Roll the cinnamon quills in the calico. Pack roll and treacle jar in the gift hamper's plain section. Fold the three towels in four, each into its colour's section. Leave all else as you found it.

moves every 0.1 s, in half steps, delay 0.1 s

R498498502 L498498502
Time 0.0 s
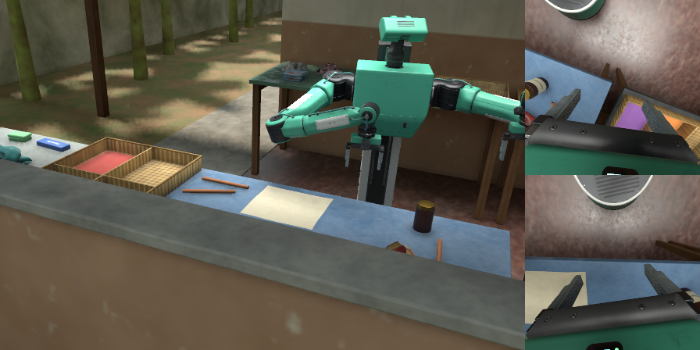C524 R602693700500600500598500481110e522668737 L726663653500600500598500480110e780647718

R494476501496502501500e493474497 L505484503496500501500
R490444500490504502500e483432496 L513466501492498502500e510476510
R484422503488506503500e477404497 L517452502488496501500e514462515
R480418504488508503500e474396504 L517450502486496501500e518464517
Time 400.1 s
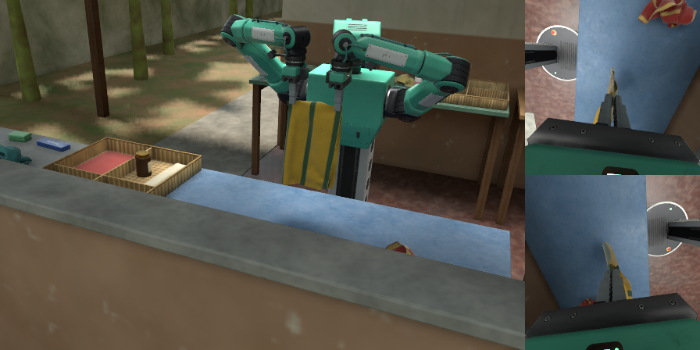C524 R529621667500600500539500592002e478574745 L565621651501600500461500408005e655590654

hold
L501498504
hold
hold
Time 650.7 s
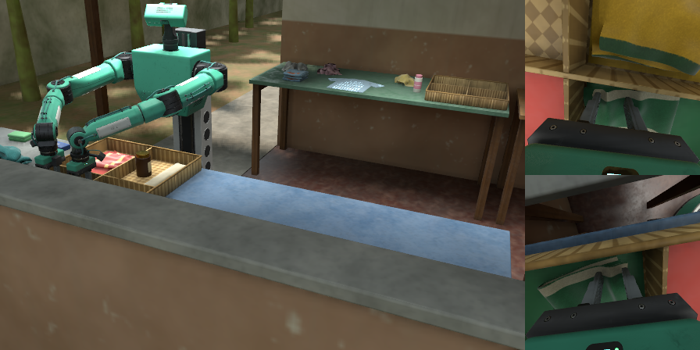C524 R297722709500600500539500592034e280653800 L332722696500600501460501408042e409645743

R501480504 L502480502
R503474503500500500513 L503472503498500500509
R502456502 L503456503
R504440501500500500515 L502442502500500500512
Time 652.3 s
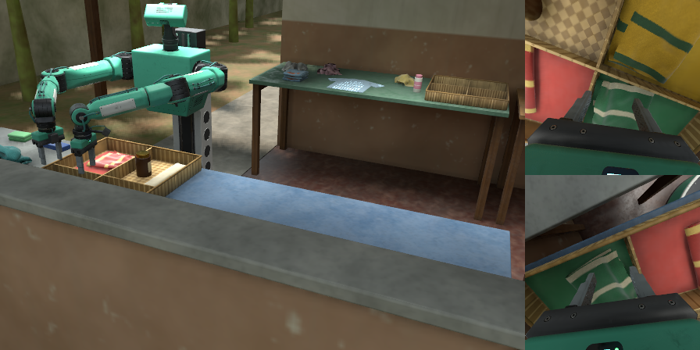C524 R296698713500600500563500578064e272641804 L338698696500600500486500401073e421628739

R498470519500534500500 L531470503500466500500
R496470519500534500504 L530470506500466500504
R498472521500534500500 L530470506500466500500
R498472521500534500504e491484508 L530472506500466500504e524478499
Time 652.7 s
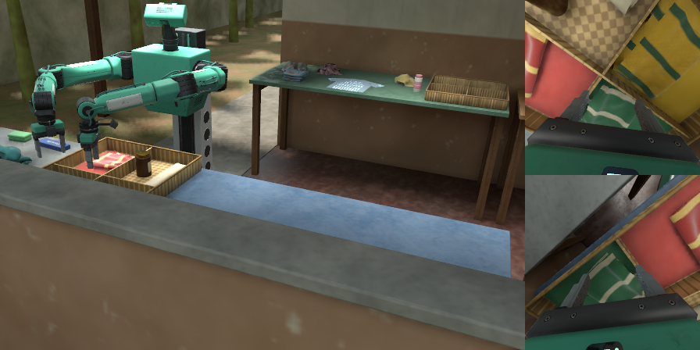C524 R296692717500600500581501559081e269638807 L345692697500600500512500401081e429624738

R498472521500534500500 L530470506500466500500e523476501
R500472518500534500504 L530470506500466500504e523482501
R500472518502534500500 L530472506500466500500e522486499
R500470518502534500504 L532472505502466500504e525484501
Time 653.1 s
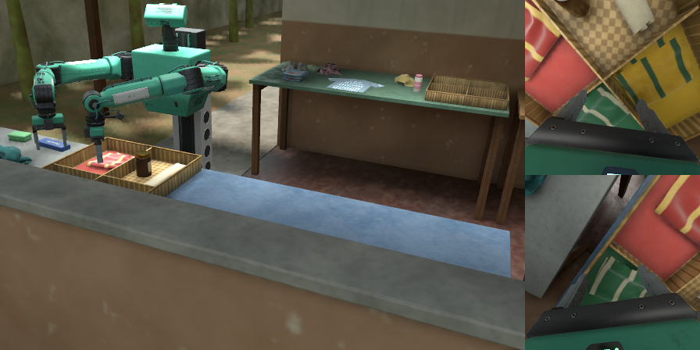C524 R295687721499600500593501536089e266635810 L351686698500600499538499407089e436618738

R501472522500534500500 L532472505502466500500
R499472523500534500505 L532472505500466500505
R496472521500534500500 L532470505500466500500
R498474521500534500504 L532470507500468500504
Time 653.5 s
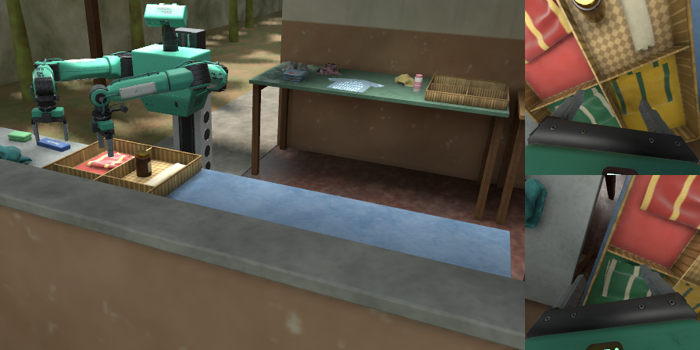C524 R295680725500600500599500510098e263633813 L358680698500600500560500420098e443614738

R498474521500534500500e493486508 L530472506500468500500
R498472521500534500504e494484510 L530472506500466500504
R500470520500534500500e494486510 L530472508500466500500e522480506
R500470520500534500504 L530472508500466500504e522478507
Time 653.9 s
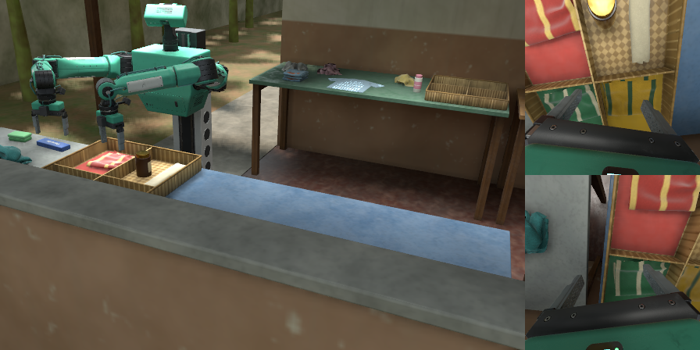C524 R294675729500600500599501484106e261629816 L364675699500600500579500438106e449609739

R498472521500532500500 L530472508500466500500
R498476521500530500500 L528474504500468500500
R499482513500520498500 L517482502500480500500
hold
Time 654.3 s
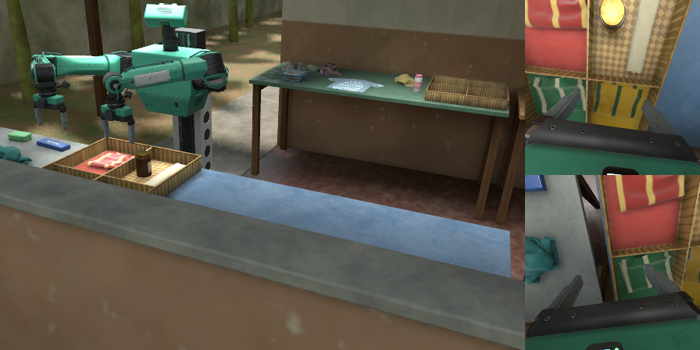C524 R294669733500600500592500461110e259627819 L370669700500600500591500459110e454606741

R500498502
hold
hold
hold
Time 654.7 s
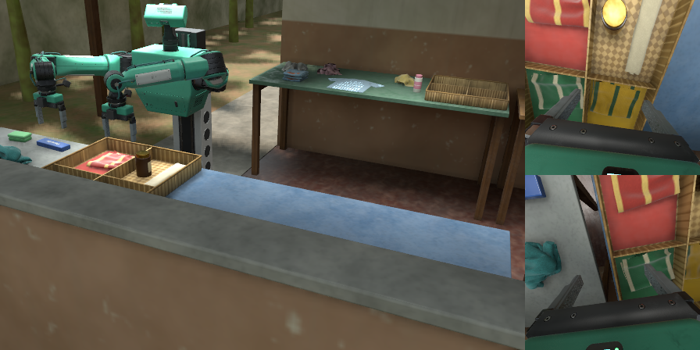C524 R294669733500600500592500460110e259627819 L370669700500600500592500460110e454606741

hold
R501498504
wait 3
R519490539 L526490537
R535482578e471492537 L548482571e565480515
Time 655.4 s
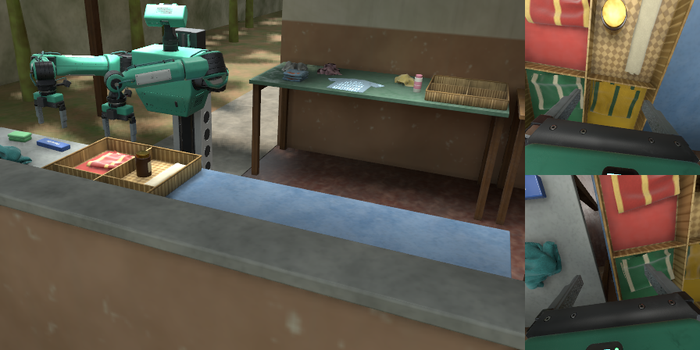C524 R295669736500600500592500460110e257627821 L372669703500600500592500460110e457605741

R545478595e470488541 L556474588e570476520
R549478592 L552476589e563480519
R545480586 L551482583e562486519
R543482587 L552482581e562488521
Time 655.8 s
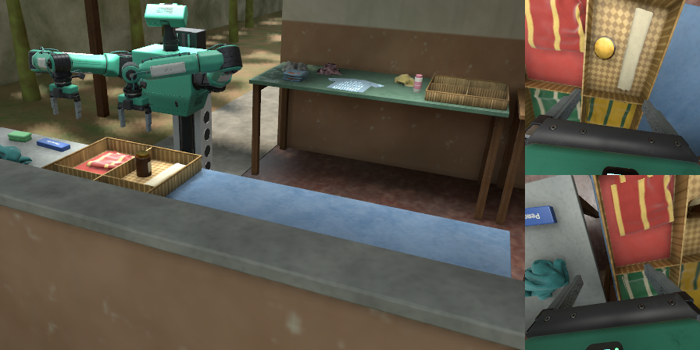C524 R305664756500600499592500460110e251624830 L384664721500600499592500460110e473600746

R544480591 L553482585e561490526
R545478593 L552480587e559492526
R544478591 L552482587502500500500e556496525
R544478589 L552484587e555496527
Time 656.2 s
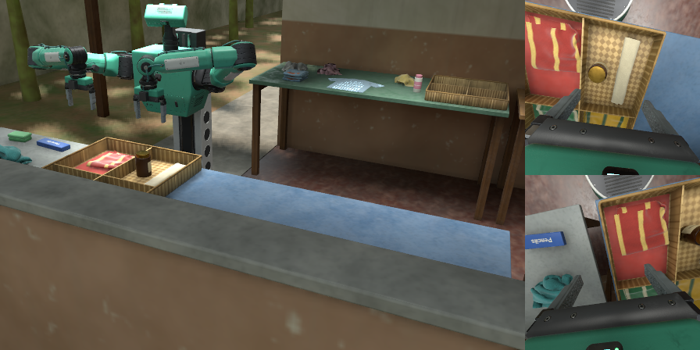C524 R314660775500600499592500460110e247622837 L395661739500600499592500460110e487598752

R544480591 L554484587e555498529
R541482585 L550482581502500500500e551498528
R526488556 L532486552
L511494520
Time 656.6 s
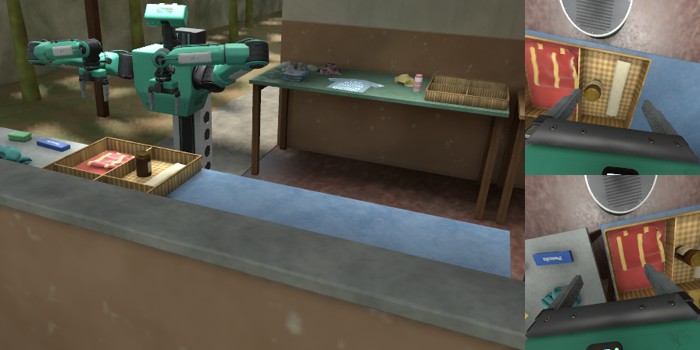C524 R323657792500600499592500460110e246618841 L405657755499600499592500460110e498597758

hold
hold
hold
hold
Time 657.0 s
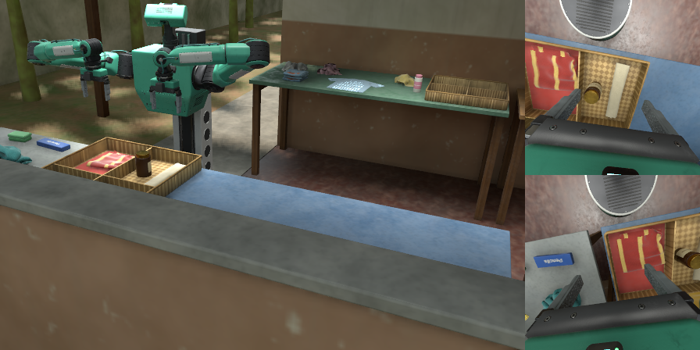C524 R322657791500600500592500460110e246619841 L405658755500600500592500460110e498597758

R503498505
L501498504
hold
hold
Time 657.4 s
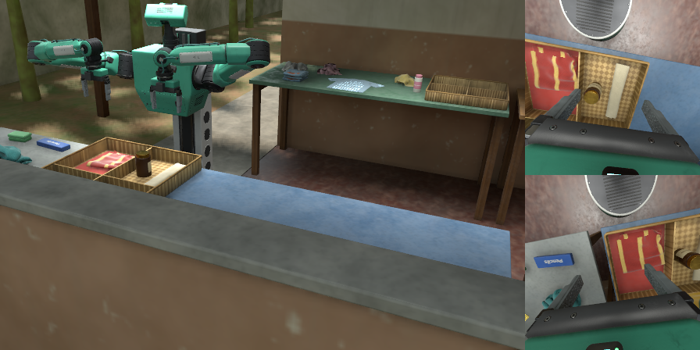C524 R323657792500600500592500460110e246619841 L405657755500600500592500460110e498597758

hold
hold
hold
hold
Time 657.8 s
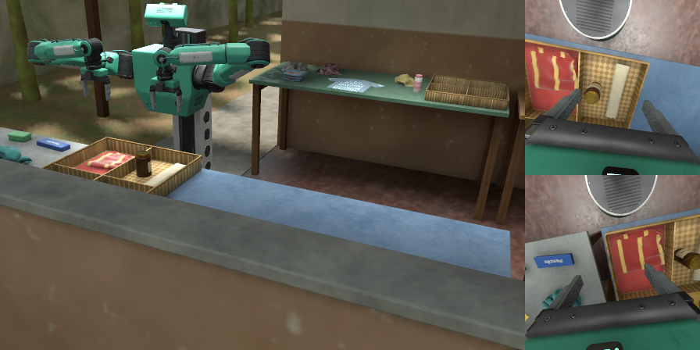C524 R323657792500600500592500460110e246619841 L405657755500600500592500460110e498597758

hold
hold
hold
hold
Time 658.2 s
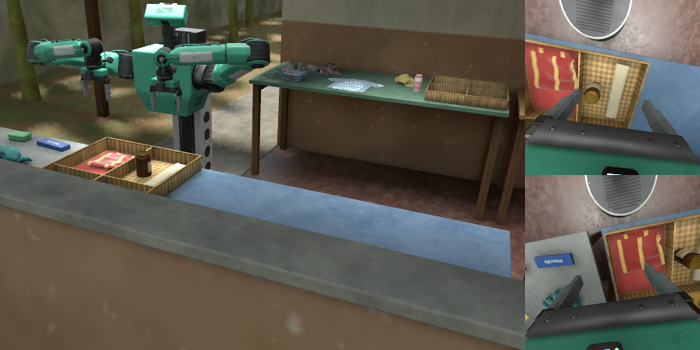C524 R323657792500600500592500460110e246619841 L405657755500600500592500460110e498597758

done
